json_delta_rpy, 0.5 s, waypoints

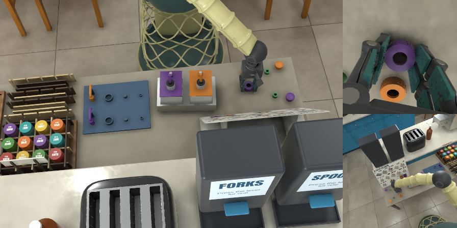R 669 272 821, 1 1 -100, -6 -100 -1, 40. Camera 1534 -13 2289, -46 -3 -89, 5 100 -5

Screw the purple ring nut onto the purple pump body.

{"arm": {"position": {"x": 6.3, "y": -55.8, "z": 89.3}, "rotation": {"roll": -0.3, "pitch": 0.2, "yaw": 37.8}, "grip": 0.27}}
